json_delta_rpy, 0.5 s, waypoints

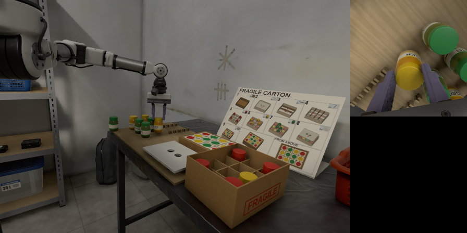R 734 183 101, 0 0 -100, -85 53 0, 39. Base. Camera 300 -546 302, 58 79 -22, 81 -58 6

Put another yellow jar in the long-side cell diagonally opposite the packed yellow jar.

{"arm": {"position": {"x": -1.1, "y": -4.7, "z": 87.7}, "grip": 0.00}}
